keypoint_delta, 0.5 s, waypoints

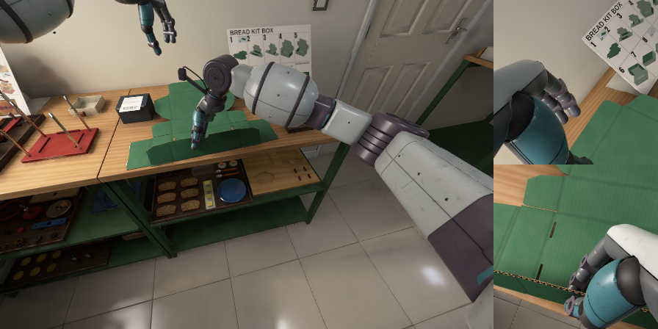R -177 424 493, -29 76 -58, -24 53 81, 0, tips 23 50 152, 30 67 153, 6 71 154. L -273 176 717, 4 99 16, -27 17 -95, 61, tips 21 -17 153, 30 -99 155, 6 -99 155. Base. Camera 1319, 0 73 69, 100 0 0

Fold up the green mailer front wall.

R493513519505487485506490483t504524490i500487495m501494497 L500501501t500500500i500501500m500501500 B500500500
